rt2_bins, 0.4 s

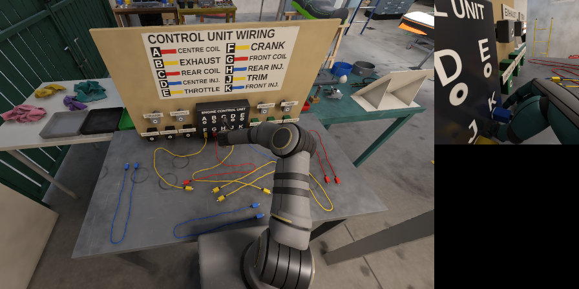R 640 -63 63, 73 -2 -68, -2 -100 0, 18, tips 12 19 105, 13 62 105, 6 37 58. Base. Head -8 49. Camera 17 148 706, 65 -9 -75, -14 -99 0

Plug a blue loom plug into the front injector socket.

0 123 128 133 127 123 128 198 128 127 128 128 128 128 128 128 129 128 128 128 128 128
